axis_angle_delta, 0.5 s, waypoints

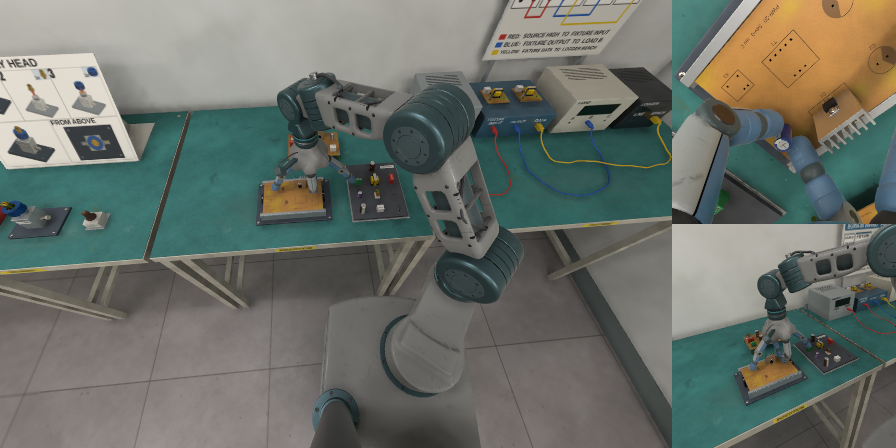R 482 266 50, -2 -4 -100, 99 17 -3, 12, tips 0 -14 157, 111 0 148, 0 16 157, -111 0 148. Camera 7 168 643, 50 4 -86, 7 -100 0

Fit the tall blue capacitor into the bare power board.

position: 0.0 0.0 0.0; gripper: 2.7; thumb: 0.0 -0.7 0.0; index: 1.2 0.0 -0.8; middle: 0.0 0.7 0.0; ring: -1.1 0.0 -0.8
